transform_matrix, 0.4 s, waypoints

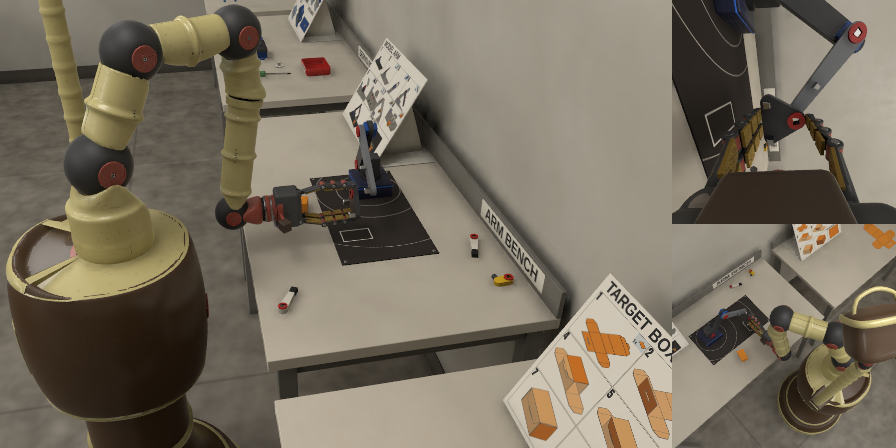R 560 140 106, 100 0 0, 0 0 100, 69. Base. Camera 249 -1201 901, 17 83 -53, 98 -21 0
matrix: 0.000 0.003 1.000 0.560 1.000 0.000 0.000 0.140 0.000 1.000 -0.003 0.106; gripper: 0.069
base: 0.000 0.000 0.000

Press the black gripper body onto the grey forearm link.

matrix: -0.002 0.001 1.000 0.563 1.000 0.001 0.002 0.140 -0.001 1.000 -0.001 0.106; gripper: 0.060
